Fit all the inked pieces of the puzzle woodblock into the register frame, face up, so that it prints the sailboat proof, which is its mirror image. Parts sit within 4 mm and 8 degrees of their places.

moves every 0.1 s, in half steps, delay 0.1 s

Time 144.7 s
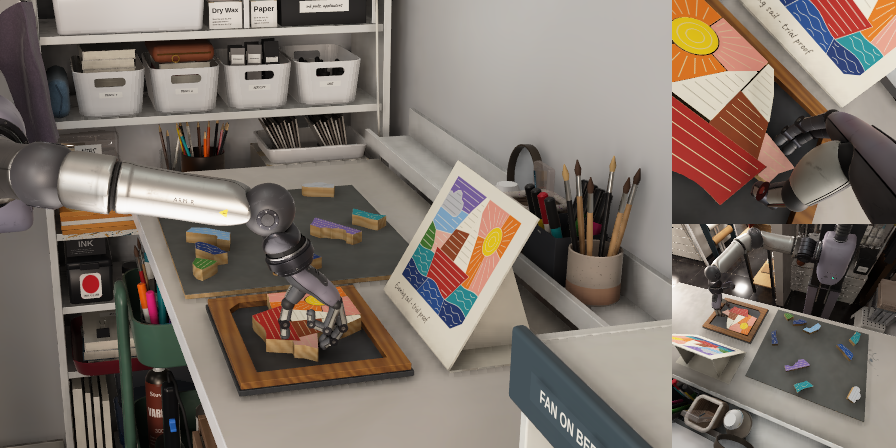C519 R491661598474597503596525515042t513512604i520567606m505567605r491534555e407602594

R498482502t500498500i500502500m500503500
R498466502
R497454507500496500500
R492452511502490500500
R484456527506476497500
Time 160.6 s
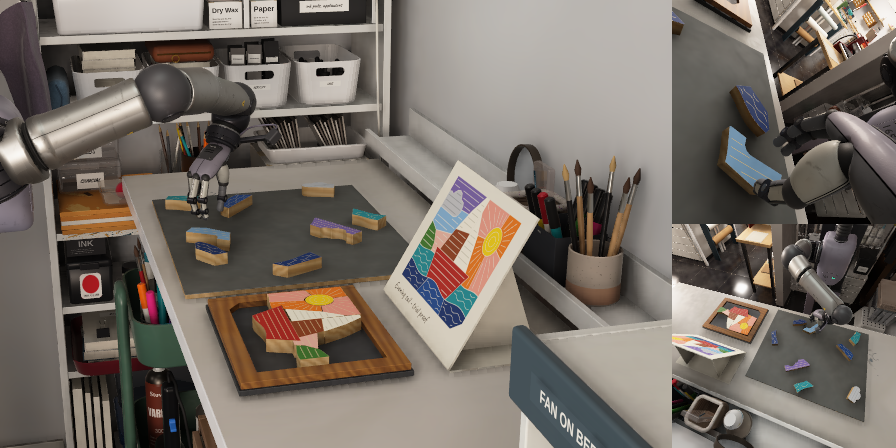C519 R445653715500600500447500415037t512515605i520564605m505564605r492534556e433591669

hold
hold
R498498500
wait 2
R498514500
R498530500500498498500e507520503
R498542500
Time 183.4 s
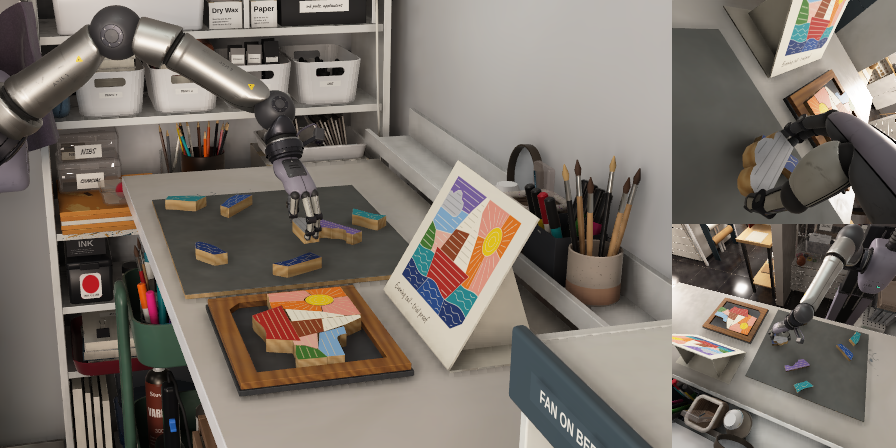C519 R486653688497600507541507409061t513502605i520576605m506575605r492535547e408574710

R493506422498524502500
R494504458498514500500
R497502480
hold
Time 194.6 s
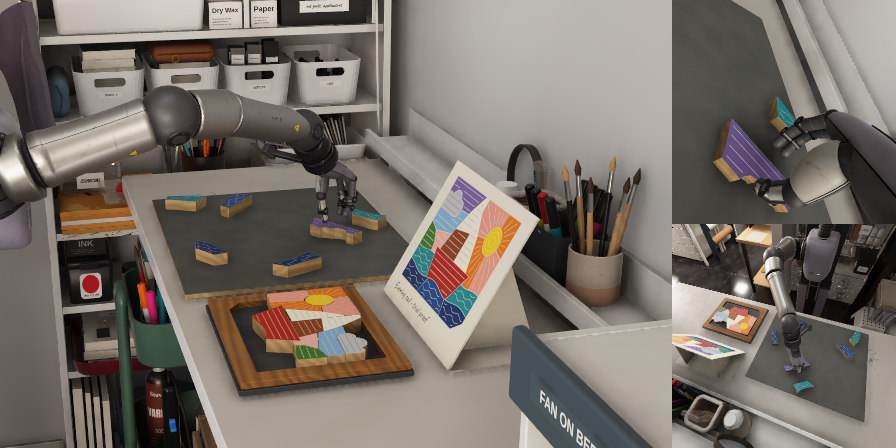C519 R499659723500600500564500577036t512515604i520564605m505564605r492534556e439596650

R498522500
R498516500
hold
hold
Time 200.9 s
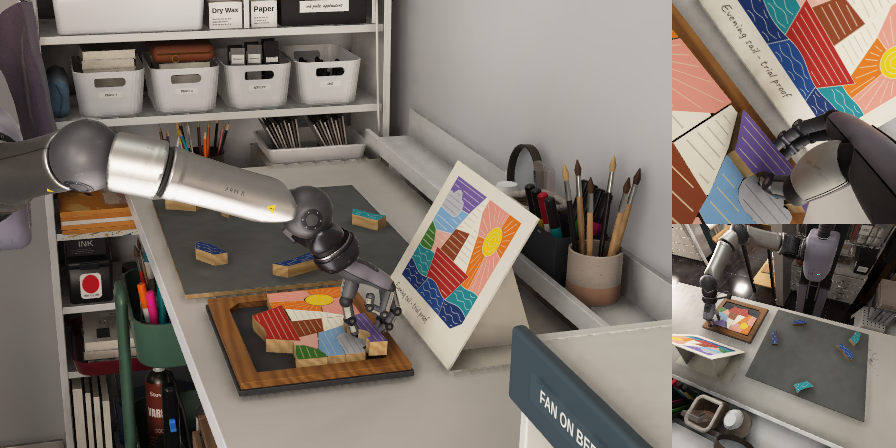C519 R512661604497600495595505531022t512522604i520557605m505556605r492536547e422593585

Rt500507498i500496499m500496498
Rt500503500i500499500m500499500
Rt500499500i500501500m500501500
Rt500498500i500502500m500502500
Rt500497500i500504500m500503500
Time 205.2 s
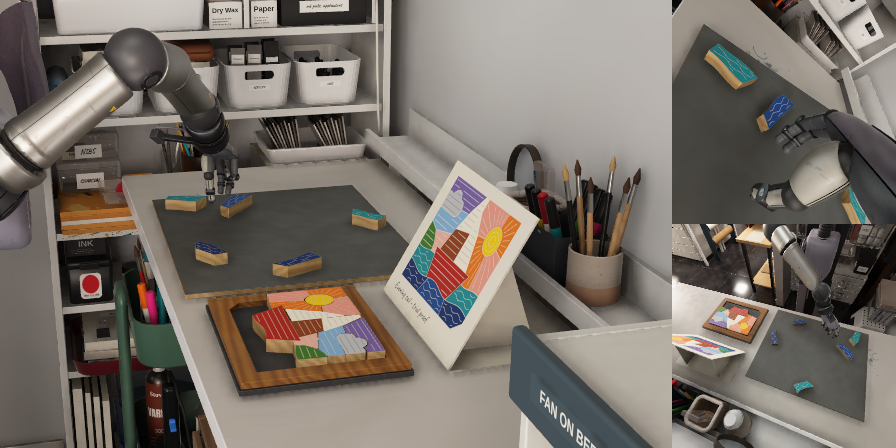C519 R444651735500600498526502596046t513510604i520568605m505569605r492534555e428574645

R423502642502470500500
R431506627504472499500
R447510596504478499500
R461510568502486500500
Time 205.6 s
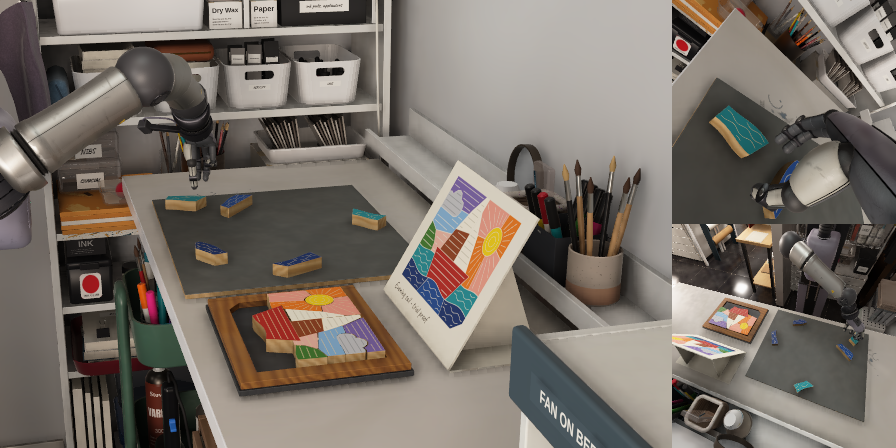C519 R432652758500600499510501599046t513510604i520568605m505569605r492534555e427584663

R477508538502492500500
hold
hold
hold
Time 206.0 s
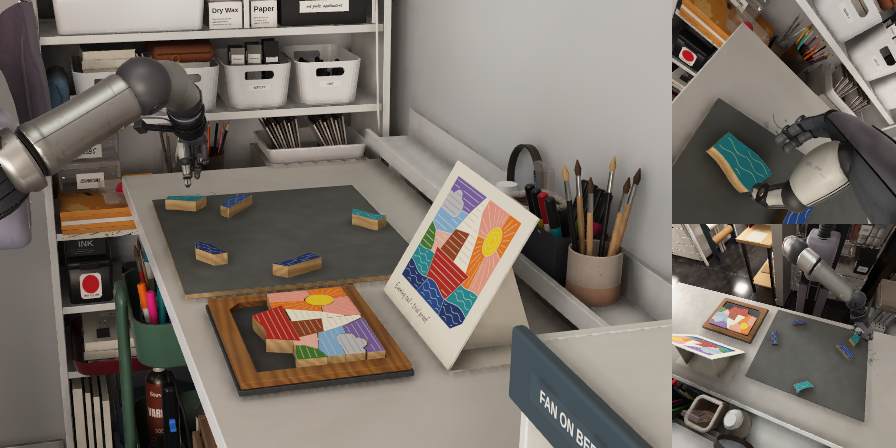C519 R429653765500600500505500600046t513510604i520568605m505569605r492534555e425589670

hold
hold
hold
R502500498
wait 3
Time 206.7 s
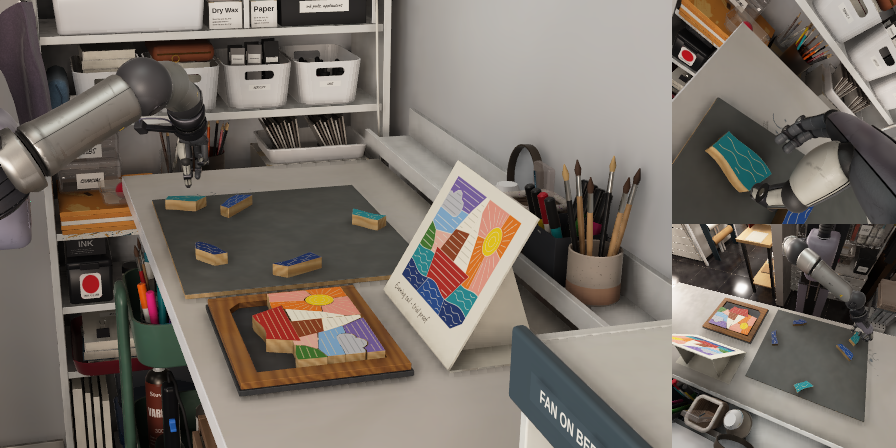C519 R429653765500600500505500600046t513510604i520568605m505569605r492534555e426589670

R498500500
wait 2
R498516500
R496530501
R496540501
R496540501
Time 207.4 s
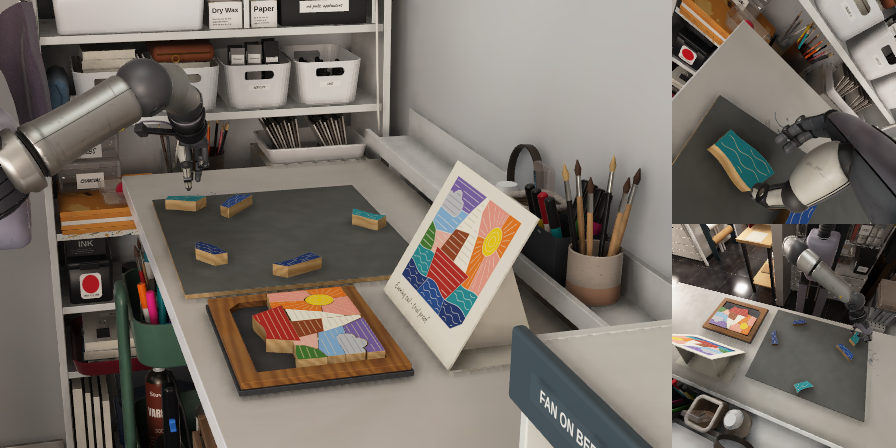C519 R429656765500600500505500600046t513510604i520568605m505569605r492534555e426590670

R498536500
R498530500
R500522500
R500516500
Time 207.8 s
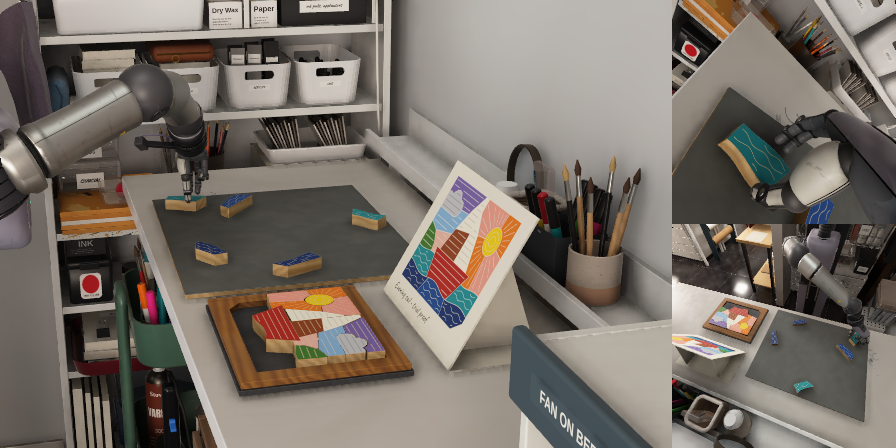C519 R429662765500600500505500600046t513510604i520568605m505569605r492534555e426592672

hold
hold
hold
R498500498
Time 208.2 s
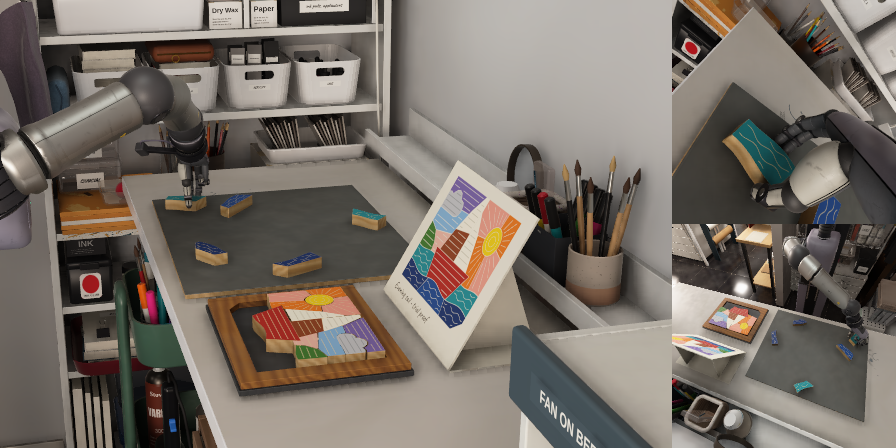C519 R429664765500600500505500600046t513510604i520568605m505569605r492534555e426593672

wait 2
Rt500506500i500495500m500495500
hold
Ri500495500m500495500
Rt500504500i500495500m500495500
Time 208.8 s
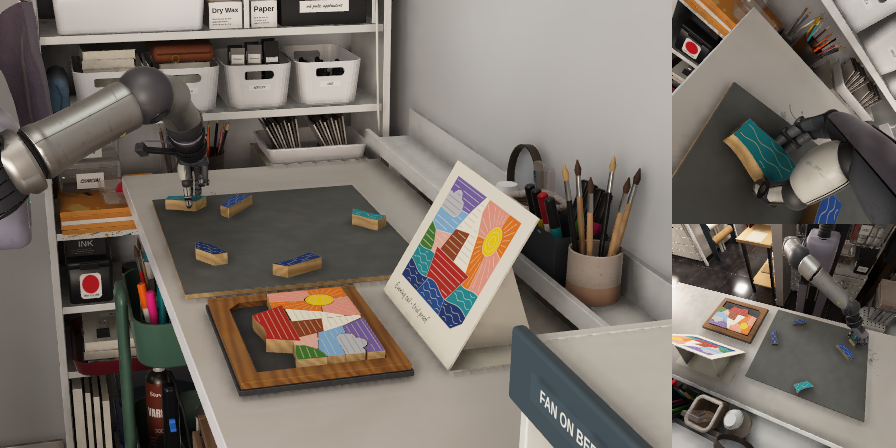C519 R429664765500600500505500600037t513515604i520564605m505564605r492534555e426593672

Ri500495500m500495500
Rt500500501i499500500m500499500
Rt500505499i499499499m500498499
Rt501510498i499497499m500497498r500500498
Rt501512497i500495499m500495498
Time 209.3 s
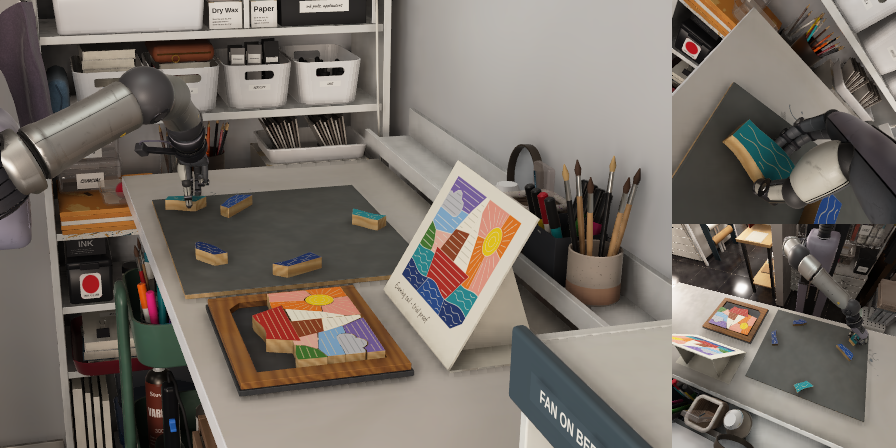C519 R429664765500600500505500600034t513515605i519562605m505562605r492534555e426593672

Rt501510498r500500497
Rt500510499i500494500m500494499e508510497
Rr500500498e513518494
Rt500511498r500500498e517524492
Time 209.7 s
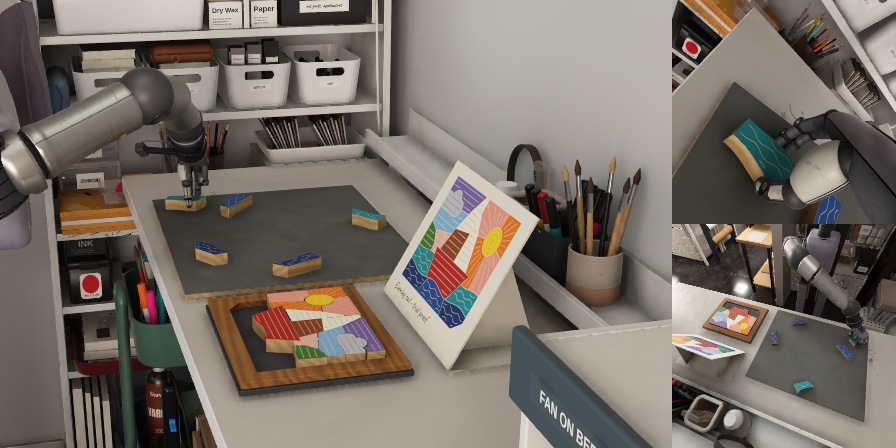C519 R429664765500600500505500600033t513516604i520562605m505562605r492534552e426593672

R500492500
R500482500r500500498
R502468498500502500500
R505458493500506500500t501511498r500501498
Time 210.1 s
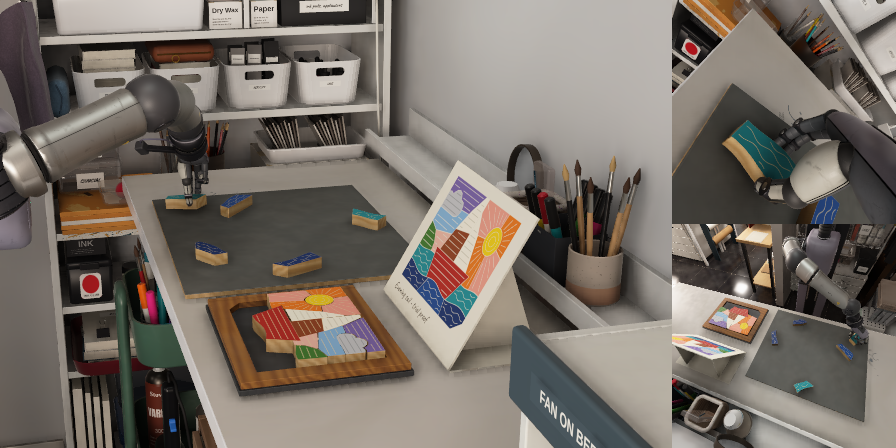C519 R429663765500600500505500600033t512516604i520562606m505562605r492534550e428596671

R517452479500516500500
R535450463502532498500e495440466
R556458437502552498500
R577472414503572495500r500501499
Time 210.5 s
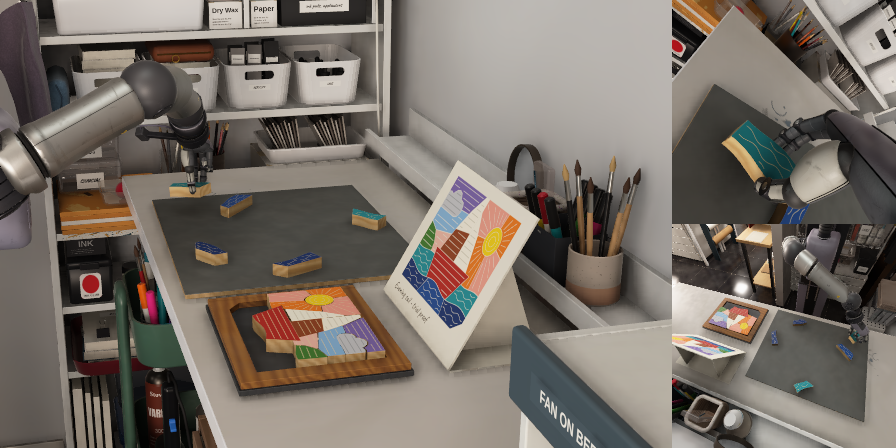C519 R433655761501600500516500599033t512516604i520562606m505562605r492535548e427590668

R588484396503586495500
R593492388505596495500
R592494382508600497500e417418498
R592496378507600495500e425440501
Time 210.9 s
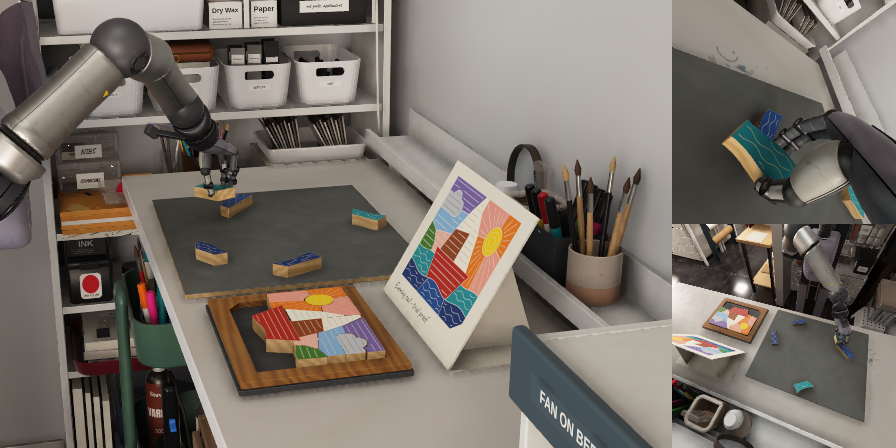C519 R446653745503600501559497581033t512516604i520561606m505562605r492536547e419573663

R587496376509600495500e440458503
R581498375509600495500e451470507
R575498376510600497500e463480507
R571498375510600497500e477488505
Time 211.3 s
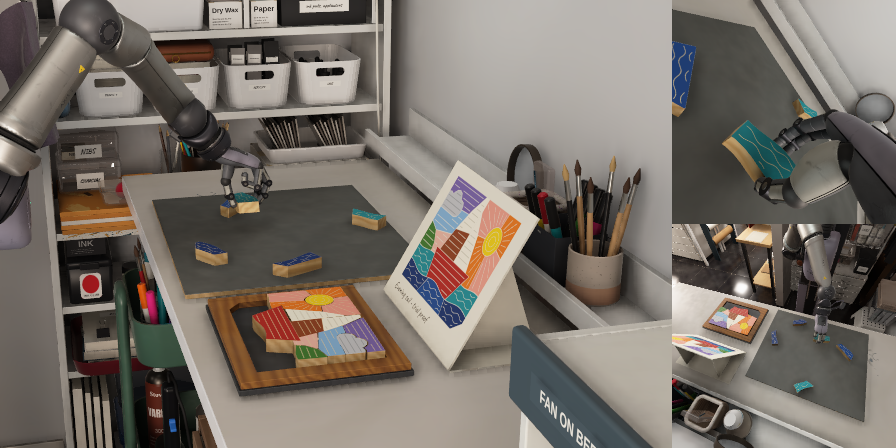C519 R461653725507600504593492537033t512516604i520561606m505562605r492536547e408564663

R565498374510600499500e490494499
R560498372512600498500e501498496
R554500371512598498500e511500490
R548500370512598498500e518502487
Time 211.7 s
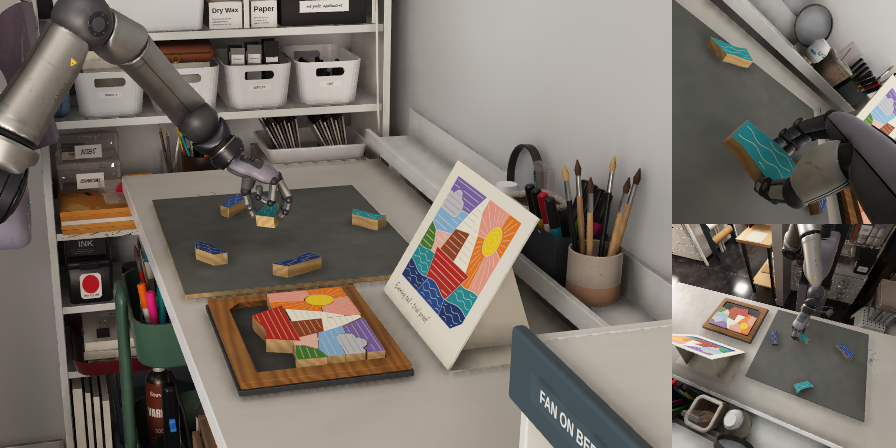C519 R472652705510599506598491482033t512516604i520561606m505562605r492536547e406562663

R544502368512598500500e523504480
R540500367514598500500e529506476
R533500366514598502500e532506469
R529500363516598502500e535506463
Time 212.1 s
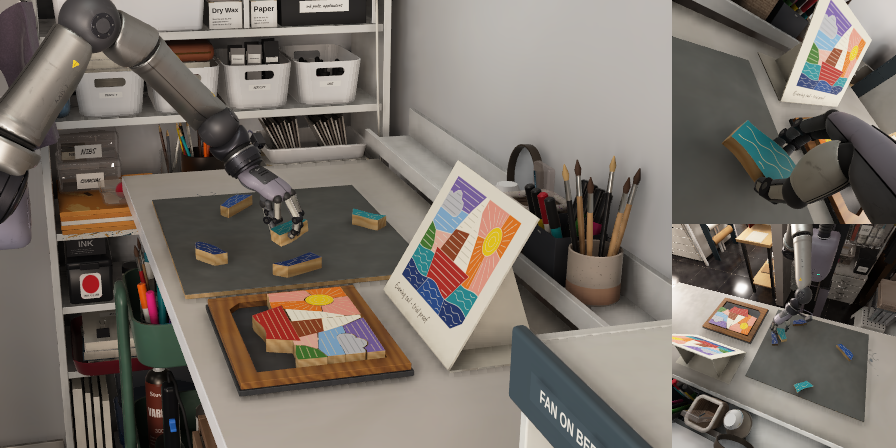C519 R479652683514599507574494433033t512516604i520561606m505562605r492536547e409563660

R525500361516598502500e538506454
R521500362518596501500e539506448
R514500361518596501500e538506440
R510500359519596503500e537508432
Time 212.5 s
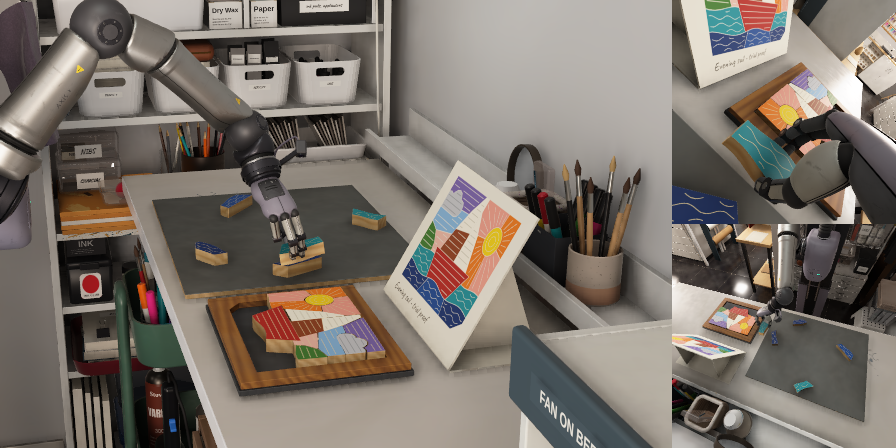C519 R484653661517598509528504404033t512516604i520561606m505562605r492536547e415564653

R506500358521596503500e536508424
R502500356521596503500e533510419
R495498353521596505500e528512413
R491498354523596505500e523514406
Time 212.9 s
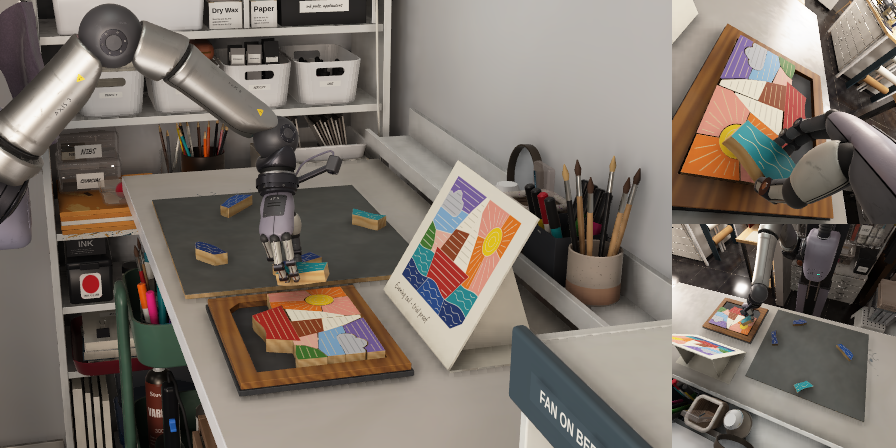C519 R485653637521597510474515405033t512516604i520561606m505562605r492536547e421565641

R485498353523594505500e518516400
R481500351525594505500e511520395
R477502356525590505500e508524398
R477506368523582505500e504528404
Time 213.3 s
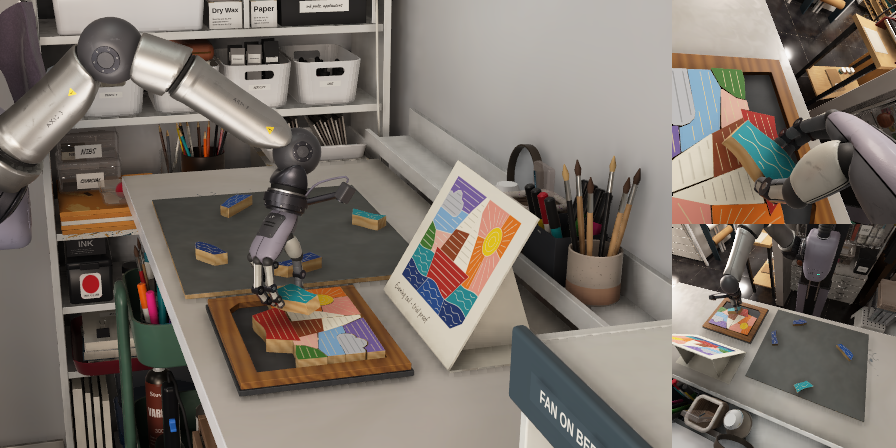C519 R483653613524596512429525434033t512516604i520561606m505562605r492536547e424567625

R478508390519568505500
R482512420513550504500t502511498i499495499
R487510449508532503500
R492506475
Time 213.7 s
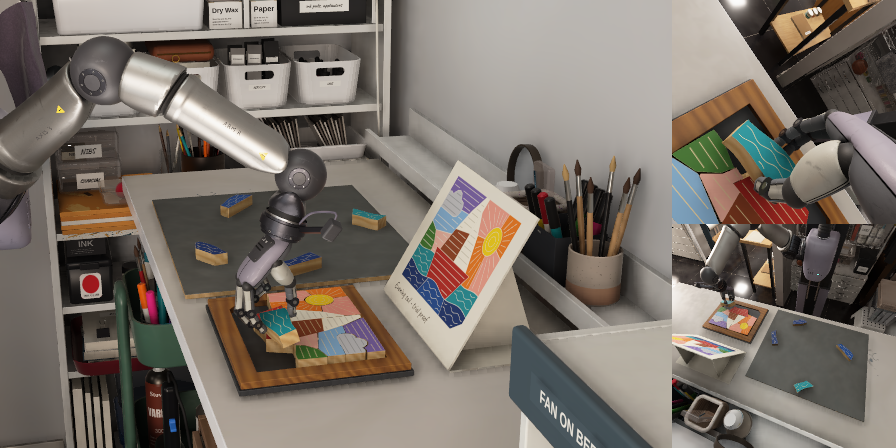C519 R480654596526596513410529467033t513516604i520562606m505562605r492536547e424571611

R495502491
hold
hold
hold
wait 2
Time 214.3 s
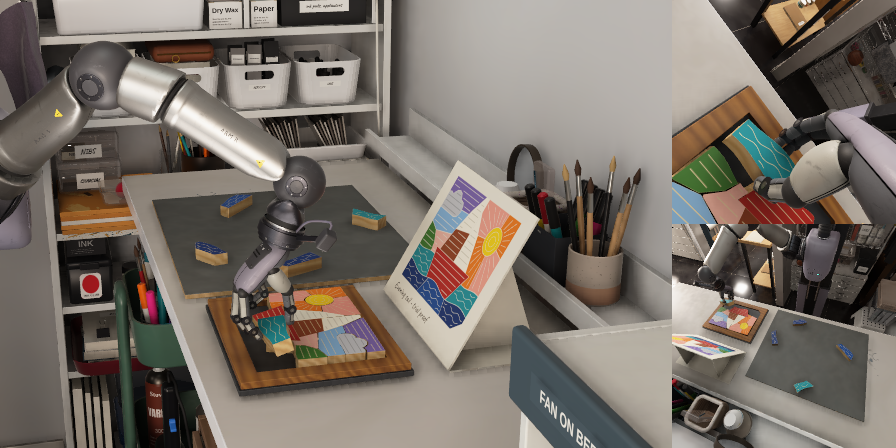C519 R480655593526596513409529472033t513516604i520562606m505562605r492536547e424573609

R499496504
hold
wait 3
R496504503500502498500
R496510503498502498500
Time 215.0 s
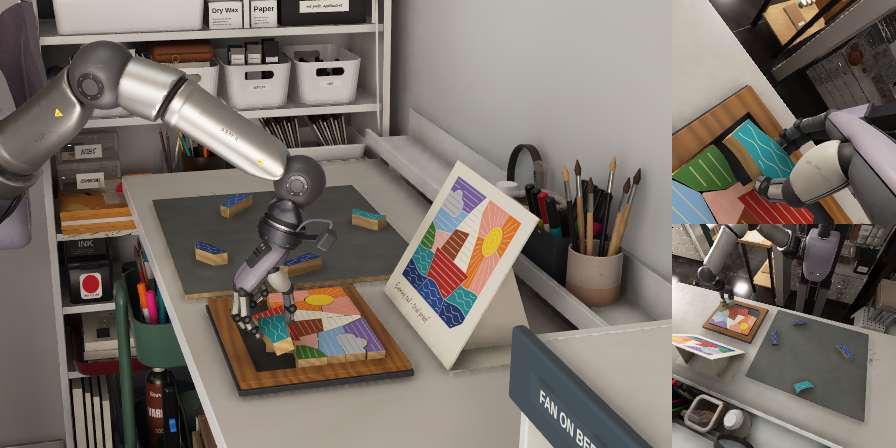C519 R480655594526596513409529471033t513516604i520562606m505562605r492536547e424572609

R496514501t500511498
R498514500
R498516500
R498516502
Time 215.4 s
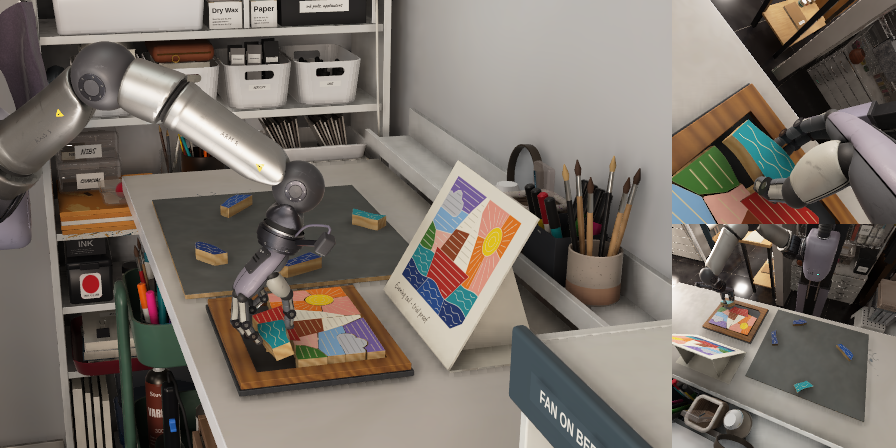C519 R480657594527596512409529472033t513516604i520562606m505562605r492536547e425573609

R498516502
R498514502
R498514502
R498514502
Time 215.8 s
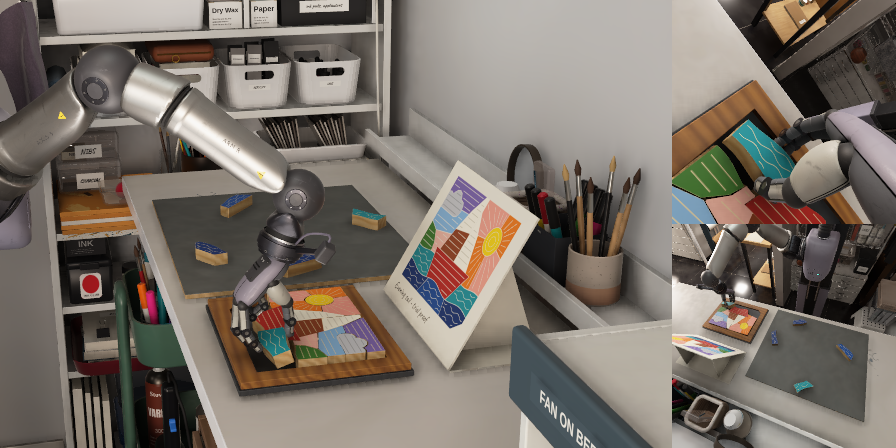C519 R480660594527596512408529472033t513516604i520562606m505562605r492536547e426574609

R502510502
R508506503
R508502503
R507500503
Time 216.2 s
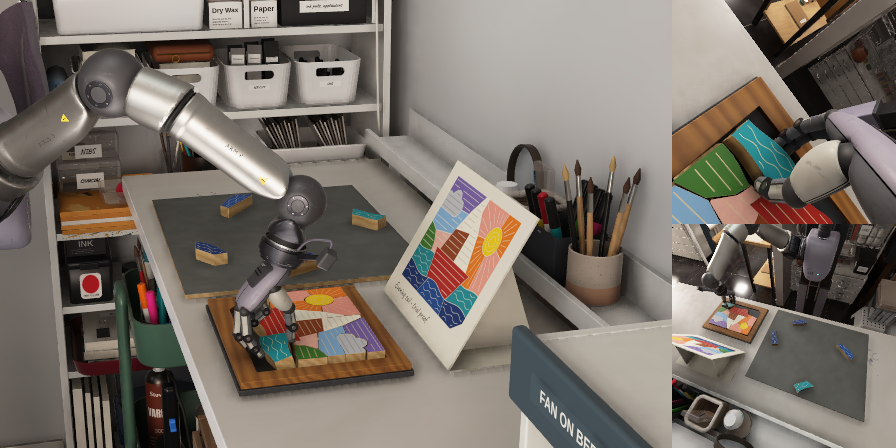C519 R480662594527596512408529472033t513516604i520562606m505562605r492536547e427575610

R504500501
hold
hold
hold
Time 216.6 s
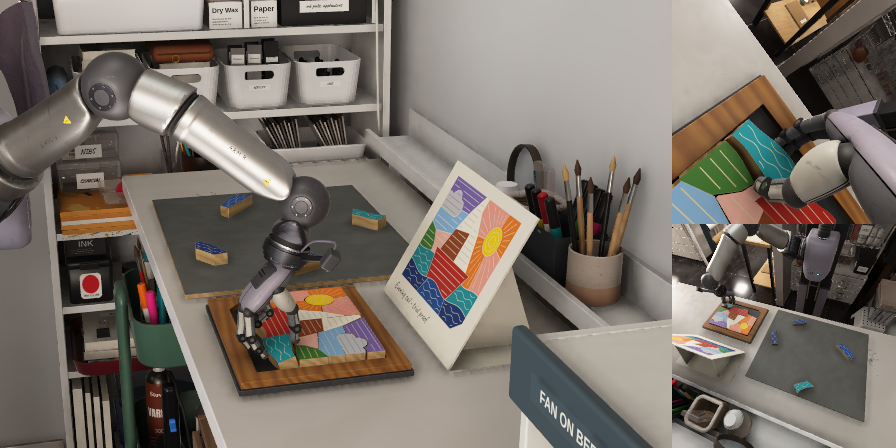C519 R481662594527596512408529472033t513516604i520562606m505562605r492536547e428576610

hold
Rt499510498i500495499m499496499
Rt500504500i500498500m500498500
Rt500499500i500501500m501500500
Rt501498500i500502500m500502500
Rt500497500i500503500m500503500
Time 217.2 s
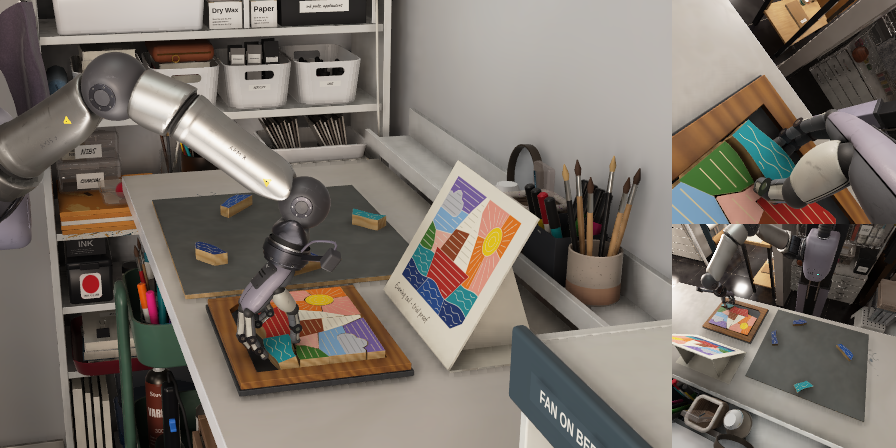C519 R481662594527596512408529472034t513515605i520562606m505563606r492536547e428576610

Rt500497500i500504500m500504500
Rt500497500i500504500r500499503
Rr500499504
Rr500499505
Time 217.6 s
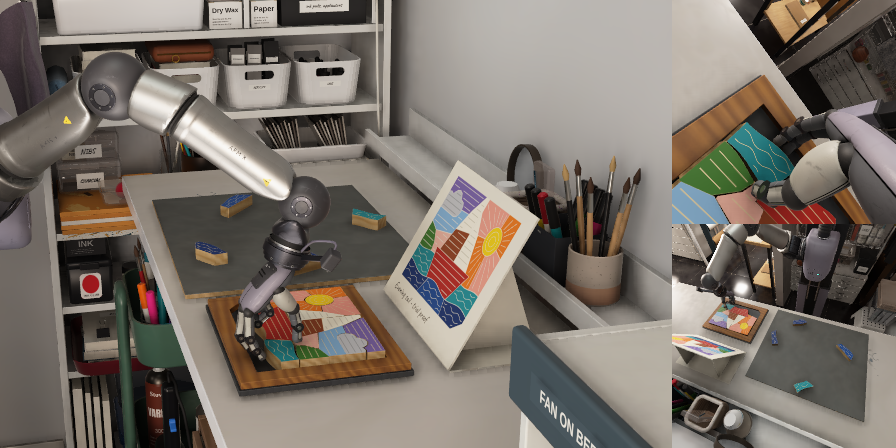C519 R481662594527596512408529472042t513512605i520566606m505567606r492535548e428576610

R500496502r500499505
R503496504
R507496505
R507496505r500500501
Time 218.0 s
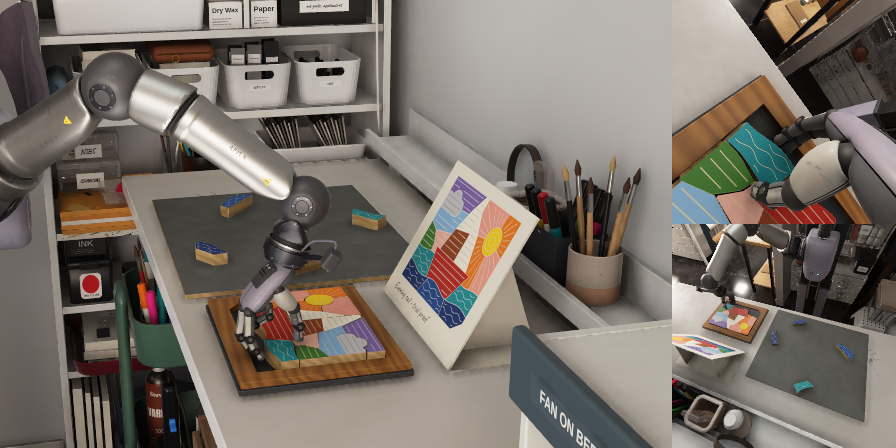C519 R482662594527596512408529472044t513511605i520568606m506567606r492534554e428576610

Rr500500501
R503498504
R500496502
R496494501
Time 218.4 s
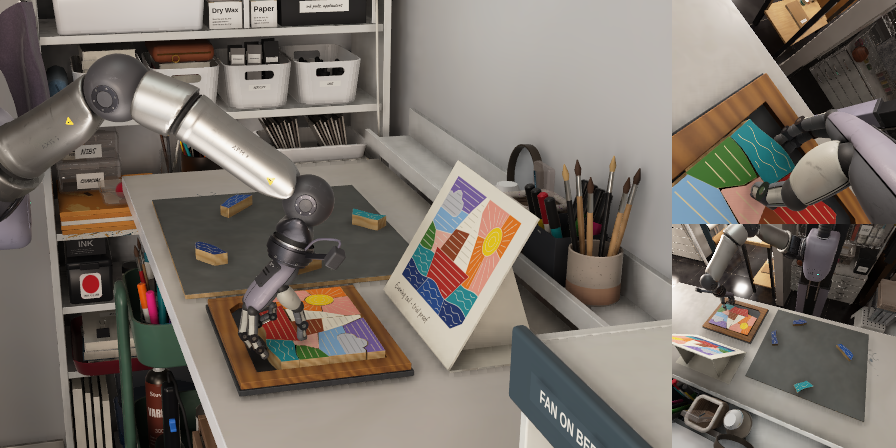C519 R483662594527596512408529472044t513511605i520568606m506567606r492534555e429577610

R496492501
hold
hold
hold
